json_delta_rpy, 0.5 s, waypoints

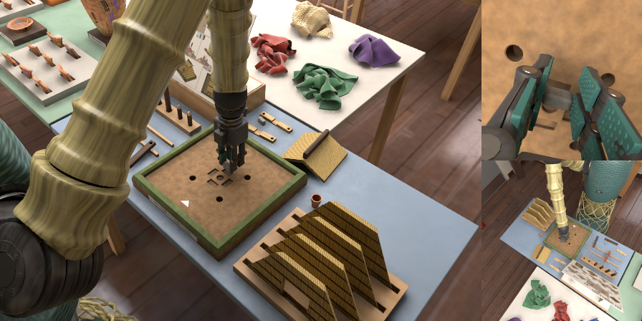R 636 -167 41, 0 0 -100, -20 -98 0, 29. Base. Camera -41 -617 877, 59 37 -72, 53 -85 0

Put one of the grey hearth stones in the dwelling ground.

{"arm": {"position": {"x": -0.9, "y": 1.5, "z": -4.3}, "rotation": {"roll": 0.2, "pitch": -0.1, "yaw": -0.3}, "grip": 0.17}}
